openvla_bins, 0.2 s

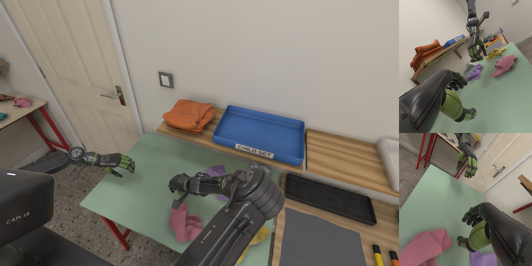R -97 269 860, -8 68 73, -72 -54 43, 36, tips 15 21 124, 21 72 126, 4 72 125, -12 73 122, -28 75 109. L -353 193 931, 50 63 60, -87 39 31, 60, tips 15 -9 124, 21 -84 125, 4 -84 125, -12 -85 121, -27 -87 109. Base. Camera 923, 0 -75 -67

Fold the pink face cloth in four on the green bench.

130 135 136 125 124 121 96 128 128 128 128 128 128 128 128 128 128 128 128 128 128 128 128 128 128 128 128 128 159 128 128 128 128 128 128 128 128 128 128 128 128 128 128 128 128 128 128
